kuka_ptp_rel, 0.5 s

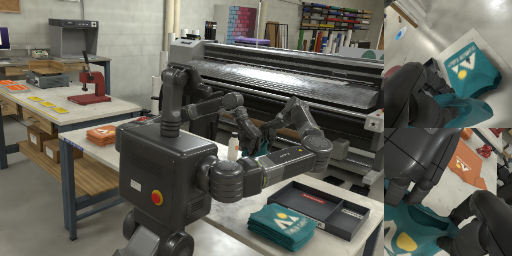R joints 100 25 -80 67 118 -79 -46, 542 -53 266, 0 0 -100, 0 100 0, 3, tips 16 34 125, 22 52 126, 9 52 127, -12 47 122, -27 49 109. L joints 91 21 -66 96 100 -78 -15, 418 -42 265, 0 0 -100, 0 100 0, 3, tips 15 -37 125, 24 -54 126, 4 -55 125, -13 -49 122, -28 -50 109. Torso joints 282. Base. Camera -702 -713 778, 72 62 -31, 67 -74 6

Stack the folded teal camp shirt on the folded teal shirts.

R: PTP_REL {A1 0.00, A2 -0.20, A3 -0.03, A4 -0.24, A5 -0.02, A6 -0.03, A7 -0.04}
R: GRIP(0.0)
L: PTP_REL {A1 -0.07, A2 0.11, A3 0.04, A4 -0.04, A5 0.06, A6 -0.01, A7 -0.15}
L: GRIP(0.5)
SET_base({forward -35.7, left -133.8, turn_left 0.07})
